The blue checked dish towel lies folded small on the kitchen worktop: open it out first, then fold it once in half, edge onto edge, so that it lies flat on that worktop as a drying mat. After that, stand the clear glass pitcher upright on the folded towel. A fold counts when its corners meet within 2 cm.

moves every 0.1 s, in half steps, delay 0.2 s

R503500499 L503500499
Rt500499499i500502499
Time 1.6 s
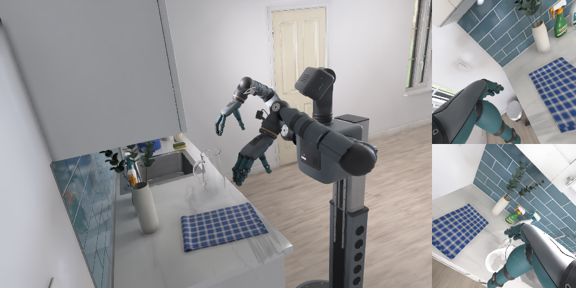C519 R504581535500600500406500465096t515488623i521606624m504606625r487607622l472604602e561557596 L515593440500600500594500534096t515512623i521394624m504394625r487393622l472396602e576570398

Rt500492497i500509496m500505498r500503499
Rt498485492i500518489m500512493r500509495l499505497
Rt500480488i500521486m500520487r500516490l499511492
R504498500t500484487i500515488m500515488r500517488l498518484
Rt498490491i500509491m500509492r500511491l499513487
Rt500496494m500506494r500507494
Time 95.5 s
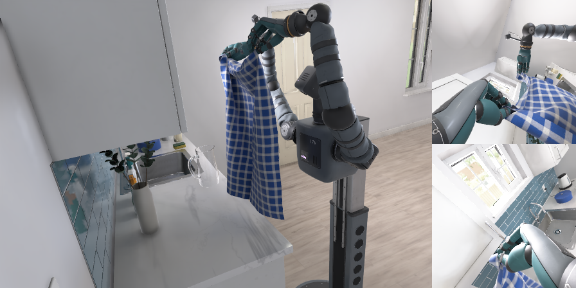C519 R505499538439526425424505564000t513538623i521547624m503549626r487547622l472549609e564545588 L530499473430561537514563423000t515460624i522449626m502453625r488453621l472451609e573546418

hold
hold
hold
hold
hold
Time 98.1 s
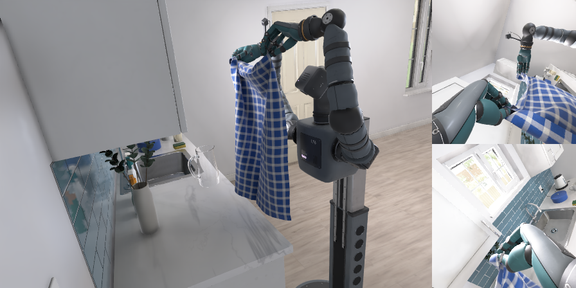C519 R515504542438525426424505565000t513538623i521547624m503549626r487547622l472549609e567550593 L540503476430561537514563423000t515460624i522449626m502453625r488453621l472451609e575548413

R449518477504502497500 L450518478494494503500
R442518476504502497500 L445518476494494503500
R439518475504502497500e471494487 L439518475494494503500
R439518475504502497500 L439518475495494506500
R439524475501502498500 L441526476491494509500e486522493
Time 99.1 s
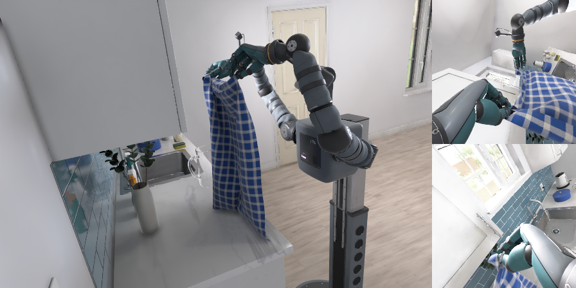C519 R484518531436531430427505569000t513538623i521547624m503549626r487547622l472549609e555549589 L509517465421557523515554417000t515460624i522449626m502453625r488453621l472451609e567559410

R441556474503506504500 L441558476479498518500
R443556475503506504500e465504484 L442558476479498518500
R445560476504506502500 L444564477480498517500
R448564479 L448566479481496515500
R452566479503502499500 L452570479484494514500
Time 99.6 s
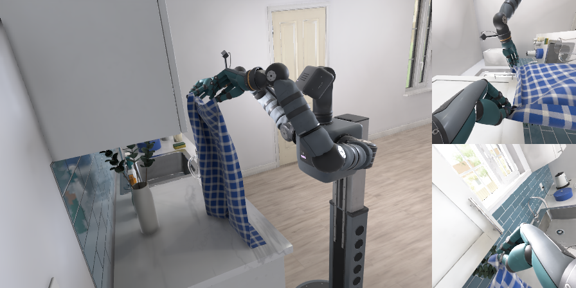C519 R465533524431531434431501572000t513538623i521547624m503549626r487547622l472549609e548551587 L491533458412546511509539408000t515460624i522448626m502453625r488453621l472451609e562572407

R454568480504502500500 L456572481485494512500
R454570480504500500500 L456572481485494510500e499544493
R454572480505500498500 L454574480487494511500
R455570483505500498500e461514475 L456574481487494511500
R456570481504498497500 L456574481488494510500
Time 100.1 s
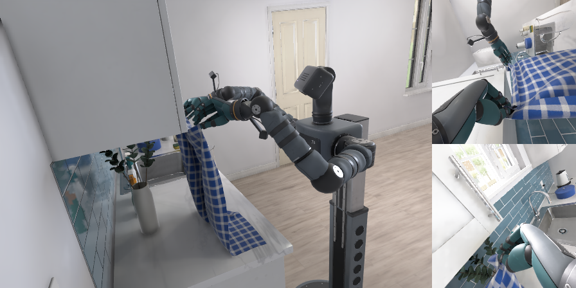C519 R450553519430534437432499574000t513538623i521547624m503549626r487547622l472549609e540552583 L476552452406535500509525404000t515460624i522448626m502453625r488453621l472451609e561585405

R455570483505496496500 L455572483491494504500
R456570484505494496500 L456572484496492495500
R458570485504488493500 L460568486503490486500
R462568487505486491500 L463564485509488478500
R465562489505484491500 L465560486511488474500
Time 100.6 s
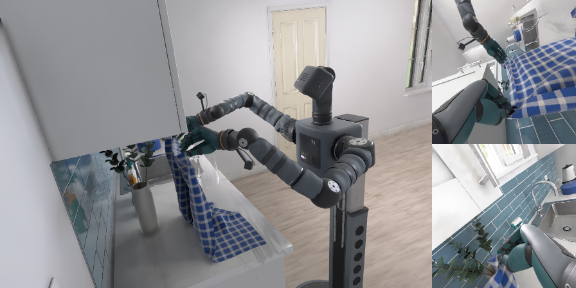C519 R437573514433539436430498571000t513538623i521547624m503549626r487547622l472549609e531556577 L462572447405530491514517402000t515459624i522448626m502453625r488453621l472451609e560596406

R465560489502484492500 L465560486511488474500
R465560489502484492500 L466558487511488474500
R466558487505484491500 L469556486511488474500
R473550488504486493500 L473548488509490478500
R481538490503490495500 L481536490507492483500
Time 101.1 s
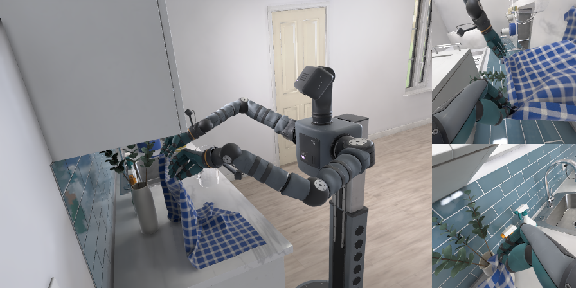C519 R427590511446545429421502561000t513538623i521547624m503549626r487547622l472549609e523561572 L452589444415550486528521406000t515459624i522448626m502453625r488453621l472451609e554597412

R493518496 L494518495
L503504499501498498500
R507498499500500500500
R505498498
hold
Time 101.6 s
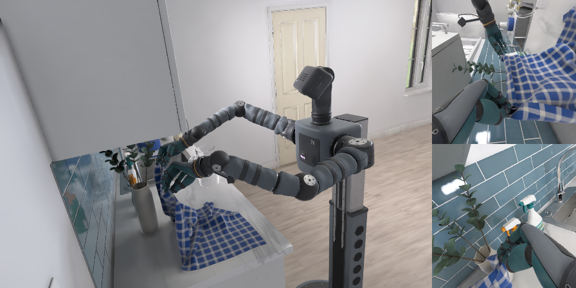C519 R421600508455550426416504554000t513538623i521547624m503549626r487547622l472549609e520564567 L446599441425564484537521410000t515459624i522448626m502453625r488453621l472451609e550595418

hold
L505498498
hold
hold
hold
hold
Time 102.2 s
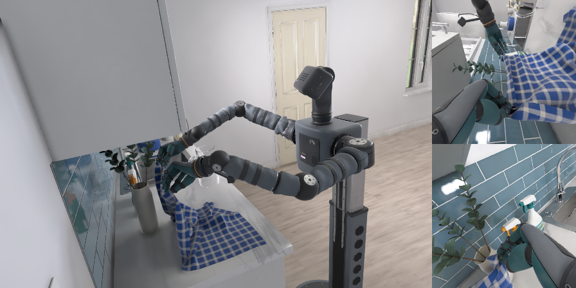C519 R421600508455550426416504554000t513538623i521547624m503549626r487547622l472549609e520564566 L446599441425564484538521410000t515459624i522448626m502453625r488453621l472451609e550595418

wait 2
R525510504506502497500 L522512505504500493500
R545524508514502491500e510498516 L545524510506498485500
R565534514519502485500 L562534515508498477500e524514472
R576542515523504483500 L574542519510498472500e525512470
R580548515525504482500 L578548519511496470500e524514472
R582550516526504480500 L576550519512496468500
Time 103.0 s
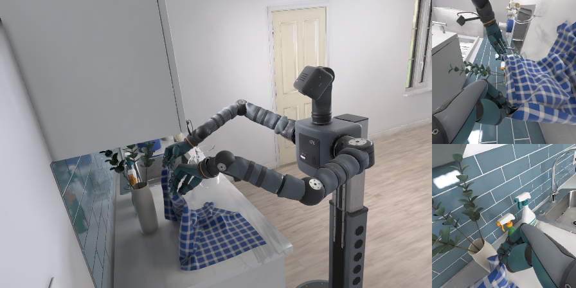C519 R429605510458559431417505555000t513538623i521547624m503549626r487547622l472549609e522562571 L454604443432572485541520411000t515459624i522448626m502453625r488453621l472451609e554598413

R581550518525504479500 L576550519512498468500
R581550518525504479500 L577552520512498468500
R581550518526506480500 L577550520510498469500
R582550516526504480500 L577550520509500471500
R580550515525504479500 L578550519508502472500
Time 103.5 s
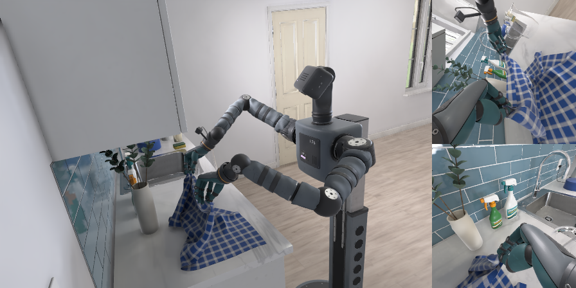C519 R451619516468579448420507560000t513538623i521547625m503549626r487547622l472549609e528558574 L475618449456589492549517414000t515459624i522448626m502453625r488453621l472451609e562603405

R579550517524504481500e493502492 L578550519506502471500
R581550518524504484500e487514495 L577550520503504472500
R579550517523502483500 L577550520502506474500
R578548516523502483500e482510482 L576550519503506477500
R575546517523504483500e478516482 L572546518502504479500e523512490
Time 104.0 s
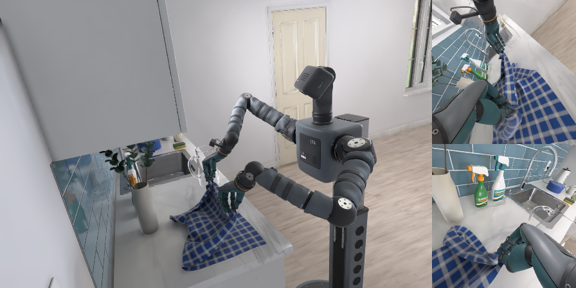C519 R473633521481593470424505565000t513539623i521547625m503550626r487547622l472549609e528557573 L497633455481598498551508414000t515459624i522448626m502453625r488453621l472451609e569608401

R561538514516502486500e482512479 L560538516501504480500
R543528509512502490500e485504481 L544526512501504485500
R524514506 L524514506
R509504500502500496500
hold
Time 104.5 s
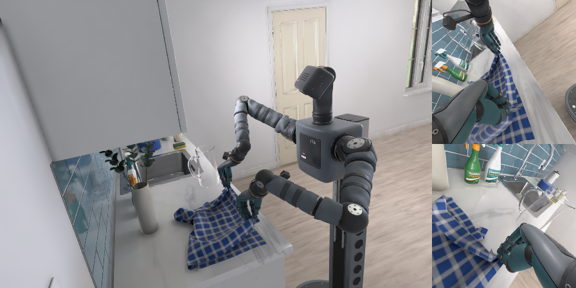C519 R490645525493599486426504568000t513539623i521547625m503550626r487547622l472549609e524559569 L514644459499600500548500412000t515459624i522448626m502453625r488453621l472451609e575612398

hold
hold
hold
R502498501 L499498502
R499498502
hold
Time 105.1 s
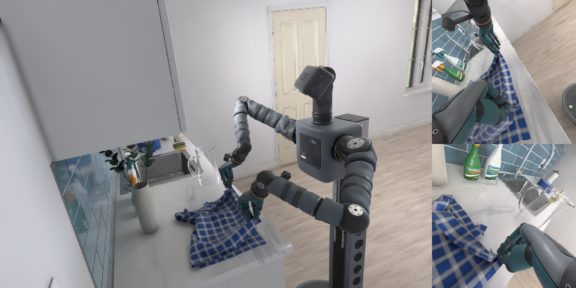C519 R491645525494599487426505567000t513539623i521547625m503550626r487547622l472549609e523559568 L515645459500600500548500412000t515459624i522448626m502453625r488453621l472451609e575612398

L502500501
R503500499
hold
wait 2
R515516506504498497500 L525512509
R526532511507496495500 L543526518
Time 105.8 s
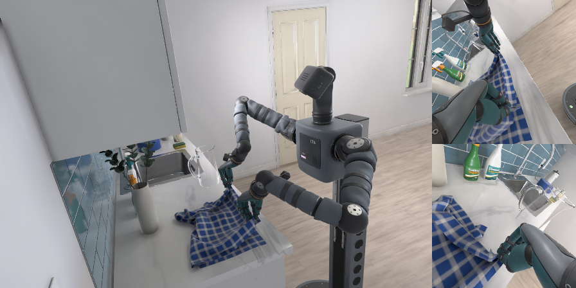C519 R490645526494599487426505568000t513539623i521547625m503550626r487547622l472549609e523559569 L515645459500600500548500412000t515459624i522448626m502453625r488453621l472451609e574612398

R527536509507494495500 L539532529500502500500
R521534507506494497500 L522534539
R513534505505496496500 L508536545500504500500
R507530504504496497500 L498534546500506500500
R507528504504496497500 L495534547500506500500
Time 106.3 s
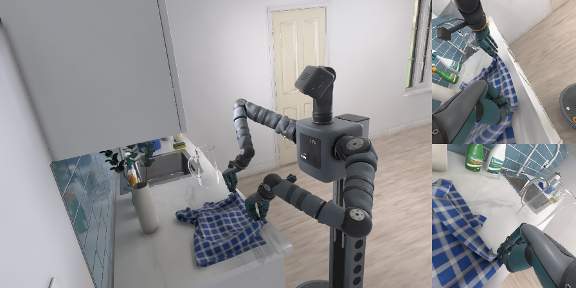C519 R496654528499600493424504565000t513539623i521547625m503550626r487547622l472549609e520561566 L522652467500600499546499411000t515459624i522448626m502453625r488453621l472451609e577616398

R508526502 L496532546500506500500
R508524502503496499500 L496530543502506501500
R508522502503496499500 L497526537502504501500
R506512501501498498500 L500516521500502500500
R504504500
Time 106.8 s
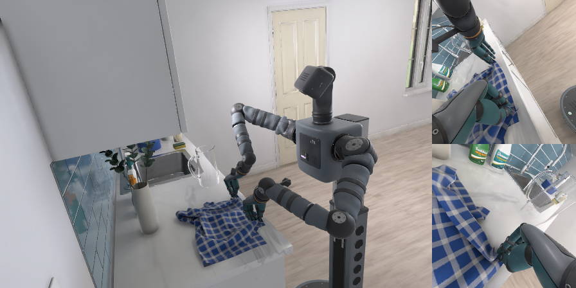C519 R497661529501600495422504562000t513539623i521547625m503550626r487547622l472549609e517565562 L520661479500600500541500409000t515459624i522448626m502453625r488453621l472451609e571622406

L503504499
hold
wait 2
R503504499 L503506499
R503506499t505523490i499488495m502494496r499506501l498505501 Lt504474487i497518492m502505496r499496501l499496501
Rt503497500i500513502m500516501r499518502l496520503 Lt501497497i498499499m501490500r498483503l497485502
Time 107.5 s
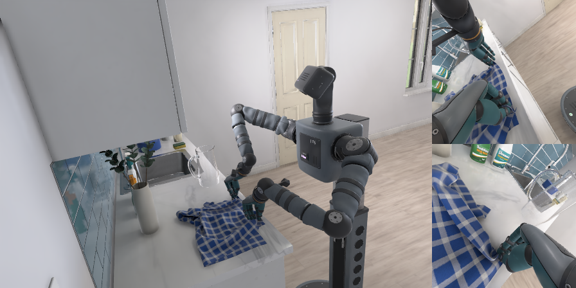C519 R497662529501600496421504562000t513539623i521547625m503550626r487547622l472549609e516566562 L520662481500600500541499409000t515458624i523447626m502453625r488453621l472451609e569623408

Rt502472502i499536502m500532500r499536502l499537501 L504506497t500520501i499480501m501475501r499471502l499473500
Rt501463502i496540500m500533499r499533500l501533499 Lt500527501i501478498m500473501r501479500
Rt500465501r502521498l504517497 Lt501530502i500478498m502480500r502489498l502487499
Rt500484499i498516497m501514498r502509498l503509497 Lt501523500i500482497m501490499r501494498l502492499
Rt500496499i499505499m500508499r501506498 Lt501516499i500494499m501497499r500495499
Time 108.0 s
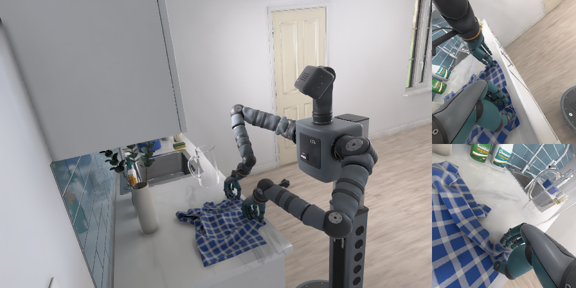C519 R497663529502600496421504562054t515512625i522582627m504581626r486582624l470585611e516567562 L520663481500600500541499409031t515475624i521429626m503428626r487427623l471426610e569624408

Rt500501500i500501500m500504500r500504499 Li500501501
Rm500501500l500501500 Lt500501500i500500501r500500499l500501500
Rm500499500 Lt500485500i500504500m500502500r500503500l500503500
Rl500501500 L503500499t501471497i500510499m500505499
Lt502461491i500517497m500508498
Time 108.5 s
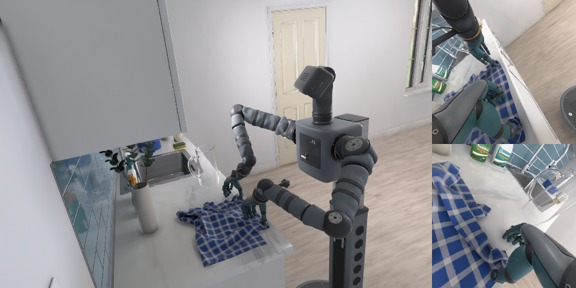C519 R497663529502600495421504562071t515504624i521590625m504590625r488589621l472591608e516567562 L520663481501600499541499409056t516492623i521420625m504422625r487423621l472421609e569624408

Lt502472493i500513498m500508499r500503500l500503500
Lt499516503i500494501m500496501r500497500l500498500
Lt498527507i500488503m500493502l500497500
Li500489502l500496500
Lt499514502
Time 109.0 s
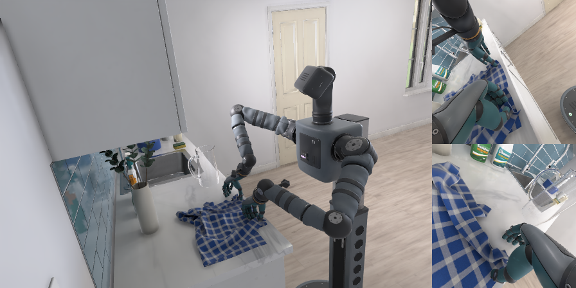C519 R497663529502600495421504562070t515504624i521590625m504590625r488589621l472592608e516567562 L520663481501600499541499409023t516466621i521430624m504427624r487425622l472423609e569624408

Lt500509501
Lt500508501
hold
R503496499 L504500497
R503478499 L502482496t500503500
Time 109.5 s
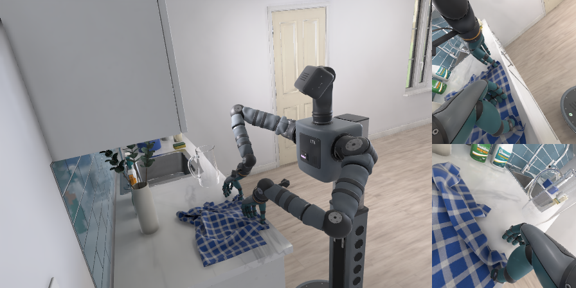C519 R497663529502600495421504562070t515504624i521590625m504590625r488589621l472592608e516567562 L520663481500600500541499409047t515485625i521423625m504423625r487422622l472420609e569623408

R502460501 L503464495500498500500
R502454501500496500500 L504462493500490500500t500498500
R501460503500488500500 L503470490502482501500t500496500
R499476502502478501500 L501482489501474503500
R498492504502472501500 L501494489500468500500
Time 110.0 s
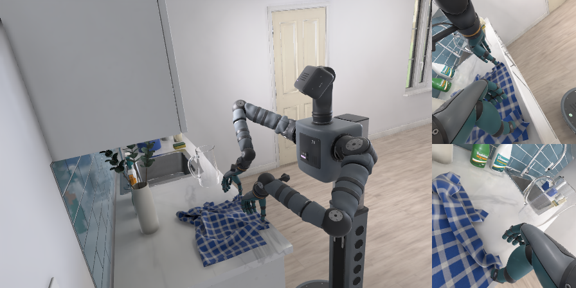C519 R497655529502600495420504560070t515504624i521590625m504590625r488589621l472592608e519562565 L520657480501600500546499411049t515487625i521423625m504423625r487422622l472420609e569621407

R498500504502468501500e513508532 L502500488500466500500
R498500504499466502500 L502500488500466500500
R498498504499466502500 L502498488500466500500
R500498504502466501500 L502498488500466500500
R500500504502468501500 L504498488500466500500
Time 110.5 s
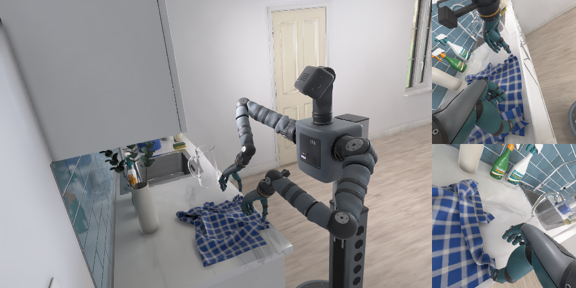C519 R496653530502600496406503534070t515504624i521590625m504590625r488589621l472592608e525562573 L519655477500600500570500429047t515484625i521423625m504423625r487422622l472420609e572622405

R498500504501468503500 L504498488498468499500
R498498504501466503500 L503500490497476501500
R497498505500466500500 L501500494499482502500e500500500
R497498505500468500500
R498498504502468501500
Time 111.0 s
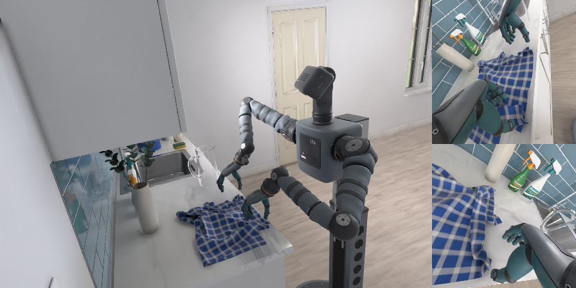C519 R495653531502600498400502503070t515504624i521590625m504590625r488589621l472592608e531563582 L519655474500600499587500451047t515484625i521423625m504423625r487422622l472420609e573623405

R498498504502466501500 L504500497500500500500
R500498504501466503500
R500498504499468502500 L503498499
R500500504500468500500
R498500504502468501500
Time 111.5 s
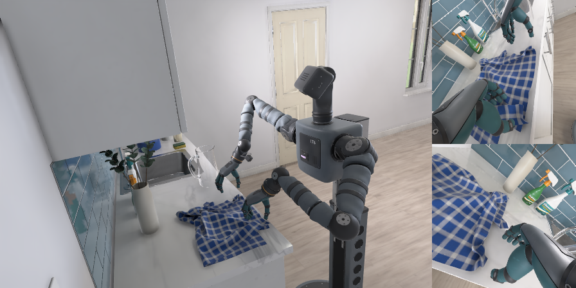C519 R494653533501600499404501471070t515504624i521590625m504590625r488589621l472592608e537562588 L519655473500600500589500453047t515484625i521423625m504423625r487422622l472420609e573623405

R498498504502468501500
R501498503500476500500
R502498501500484500500
hold
R504500502500498500500
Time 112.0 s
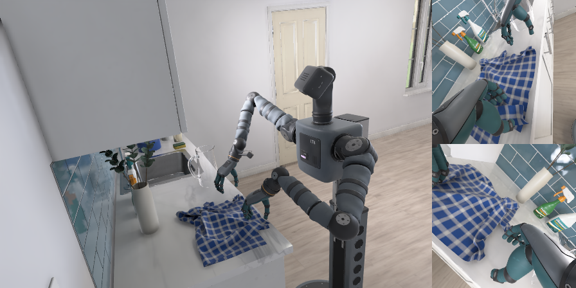C519 R493653534501600500416501447070t515504624i521590625m504590625r488589621l472592608e539558587 L519655474500600500588500453047t515484625i521423625m504423625r487422622l472420609e573623405

hold
R503498499
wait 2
R504500497 L504500497
L504502497
R504498497
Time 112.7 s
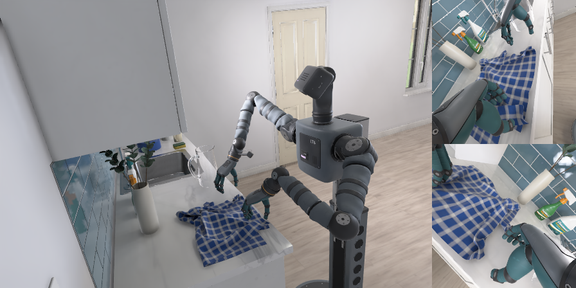C519 R493653534501600500417501445070t515504624i521590625m504590625r488589621l472592608e539557586 L519655474500600500588500453047t515484625i521423625m504423625r487422622l472420609e573623405

hold
hold
hold
R505500494497500505500t500506500i500494500m500494500r500494500l500495501 L504500500501500503500t500494500i500505500m500505500r500505500l500504500
R508500489495500509500t500512500i500488500m500489500r500488500l500489501 L505500503503500506500t501490498i500505499m500502499l500505500
R510500485493502512500t500512500i500488500m500488500r500488500l500488500e513552541 L504502505504500509500t500498500i500502500m500502500r500502500l500501500
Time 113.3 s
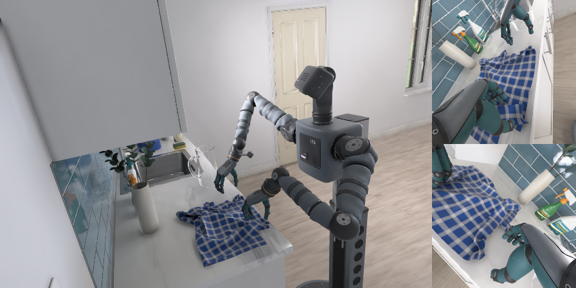C519 R493653533501600500417501445070t515504624i521590625m504589625r488589621l472592608e539557586 L519655473500600500588500453046t515484625i521423625m504423625r487423622l472420609e573623405

R510498481493502514500t500511500i500488500m500488500r500489500e515568544 L503502506505500512500t500496499i500502500m500501500r500501500l500502500
R509498478490502515500t500503500i500498500m500499500r500495500l500496499e517574541 L505502507507500513500t501488497i500507499m500504499
R509500478490504515500t501514498i500492499m500497499r500496500l500496500e515576533 L505504507509500514500t500498500i500501500m500501500
R510506481492502511500t500501500i500498500m500497500e512572524 L504504505507500513500t500504501
R509512487495502509500t500504500i500497500m500498500e512568520 L504506505506500510500t499508502m500499501
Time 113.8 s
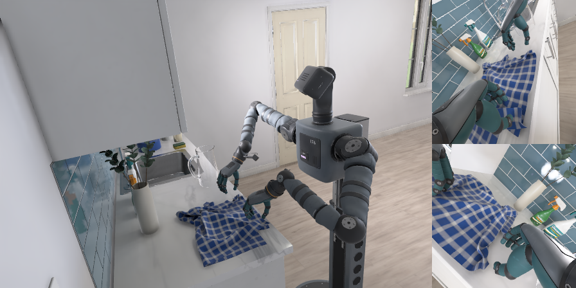C519 R494653528489599493416486447042t515518624i521575625m504576625r488574622l473578609e543572597 L520656475490599505588511454027t516472623i521431625m504428624r487427622l472425609e577626404

R505518494t501513497i500492499m500494500e512568515 L504512502503500506500
R503522499499500502500t500501500i500499500m500500501e519570512 L502518501
R504522502t499496500i500502500m500499500e527576512 L502520501
R504518502t499491502m500501500e532578508 L503516499
R504510502e521550502 L503508499
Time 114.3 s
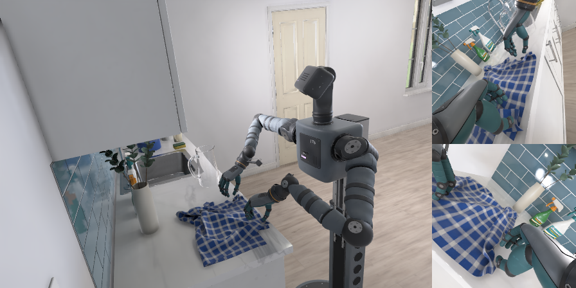C519 R495658526483598490417480448026t516529623i521568625m504572625r488573621l473575609e547592602 L520659477484598508587518454036t515478625i521428625m504427625r487427622l472425609e582629404

R504502500
hold
hold
hold
R506502501 L503500499
R513508500 L500504500
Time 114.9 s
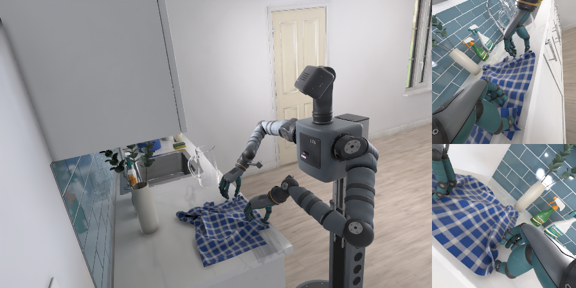C519 R495660526483598490417480448035t515522625i521572625m504572625r488573621l473575609e552602603 L520661477484598508587518454036t515478625i521428625m504427625r487427622l472425609e582630404

R514508499
R509506500
R504504500 L503500499
R503504499 L503502499
R501504503 L505504496
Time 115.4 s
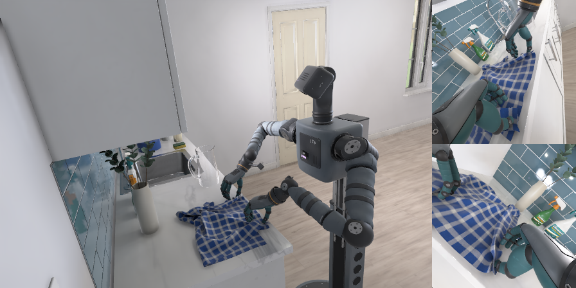C519 R496662526483598490417480448035t515522625i521572625m504572625r488573621l473575609e553604603 L519661477484598508587518454036t515478625i521428625m504427625r487427622l472425609e582630404

R499506511 L507502488
R495506518t500499500 L509502478
R494504524 L510504472
R494504529t498496500 L513506466
R492506532 L515506463t500502500
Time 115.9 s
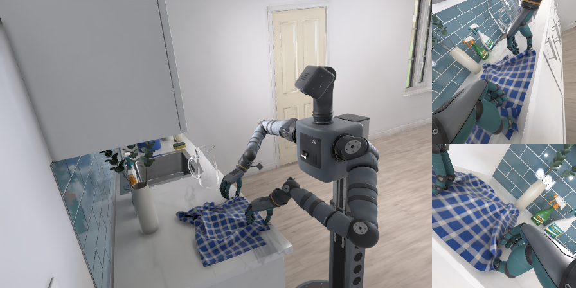C519 R495662528483598489417480448033t516524624i521572625m504572625r488573621l473575609e553602603 L520662474484598508587518454035t515477624i521428625m504427625r487427622l472425609e585629402

R491506534t497495500 L516506461500500500500t500504500
R491506534t497494501 L517508459
R490506536 L517508459t498507501
R489506537t495493501 L516508456t497509501
R491506538t493492501 L515508458t496510502
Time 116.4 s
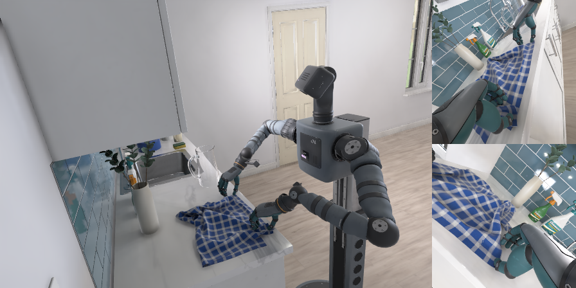C519 R493663535483598489417480448033t518524624i521572625m504572625r488573621l473575609e559603605 L524662464483598509587519454031t517473623i521428625m504427625r487427622l472425609e593624396

R492508537t493492501 L516508461t497509501
R492508532t495492501 L514510465
R494508529 L512510468
R498508521 L510510476t499508501
R500508513t497492501 L507510488t499509501
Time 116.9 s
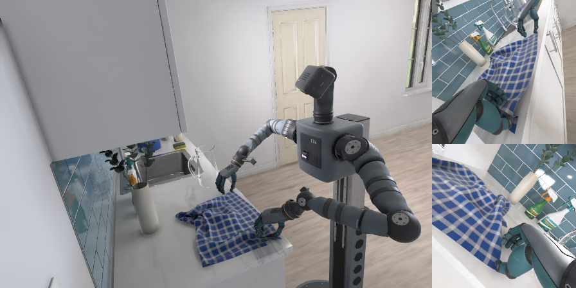C519 R490662544483598489417480448035t514522624i521572625m504572625r488573621l473575609e564603606 L527662454483598509587519454035t515477624i521427625m504427625r487427622l472425609e603617391

hold
Lt499510502
hold
Rt498493500
Lt499510501
R502498501t499493501 Lt499511501
R503494499501498498500
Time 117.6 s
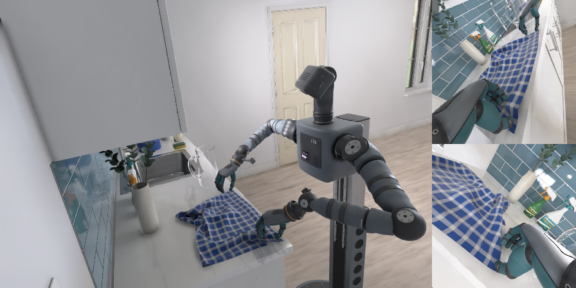C519 R489662546483598489417480448036t514521624i521572625m504572625r488573621l473575609e565602606 L528662452483598509587519454035t515477625i521427625m504427625r487427622l472425609e605615390

R504492497505494496500t500496501 L505512496
R505492491509488491500t502505499i500499500m500499500r500496500l500496500e478494495 Lt500511500
R504496484512482486500t502506499i500500501m500501500r500501500l500500501e466488496
R503498481513480484500r500501500l500501500e455482492
R504500484512484486500i500501500m500501500e457478491
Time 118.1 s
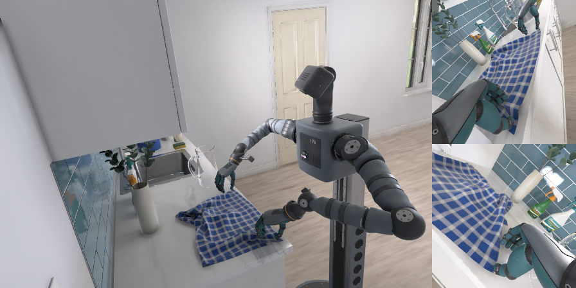C519 R490661545489599493419487442039t514518625i521572625m504572625r488571621l472573609e563601606 L527662452483598508587519454037t514479625i521427625m504427625r487427622l472425609e605615390

R504502488507488490500e470480493 Lt501506501r500502500l500502500
R504508493504494493500e479488493 Lt501497500i500503500m500502500r500506500l500505500
R504506497502498496500 Lt501491499i500505499m500503499
Lt501491499l500504500
Lt501495499m500503499r500503500l500503500
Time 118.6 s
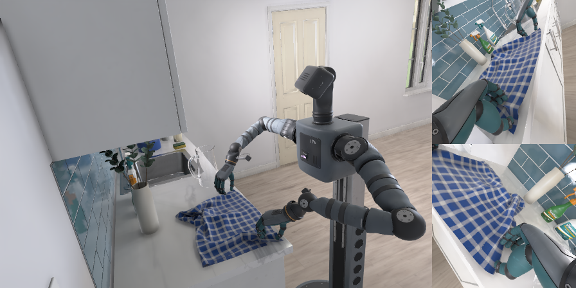C519 R490663542500600500426500433037t515521624i521573625m504573625r488573622l472575609e553597604 L528662452484598508587518454034t515478624i521429625m504428625r487431622l472428609e605615390

Lt500500501i500501500m500502500l500503500
Lt500503501r500502500
R503500499 Lt500504502i500500501r500502500
R505494498 Lt500504501r500502500l500502500
R509486496 Lm500501500r500502500
R514486494 Li500501500r500502500l500502500
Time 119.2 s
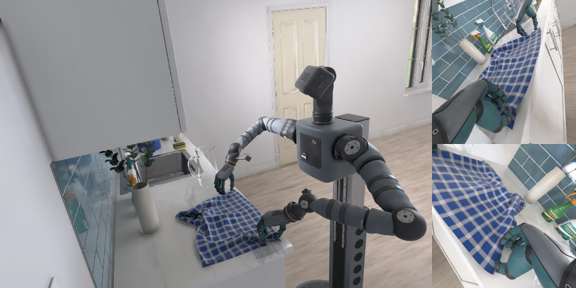C519 R491663542501600500426501433037t515521624i521573625m504573625r488573622l472575609e553597604 L528663452484598508587518454024t515470623i521432625m504431625r487435622l472433609e605615390

R521494491e512516502
R519502490
R514510491
R509512496
Lt500504501
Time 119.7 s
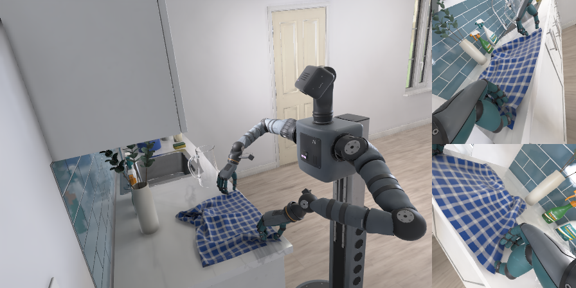C519 R494661540500600500426500433037t515521624i521573625m504573625r488573622l472575609e556600605 L528663452483598508587519454023t515471623i521433625m504432625r487438622l472435609e605615390

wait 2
R502500501
R502496501
R503482499
R504470497
R509482491 Ll501501500
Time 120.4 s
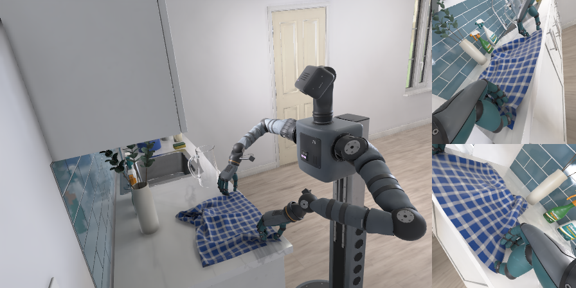C519 R495663540501600500426501433037t515521624i521573625m504573625r488573622l472575609e556600605 L528663452483598508587519454023t515471623i521433625m504432625r487438622l472435609e605615390

R515502485
R511518488
R506526497
R502518501
hold
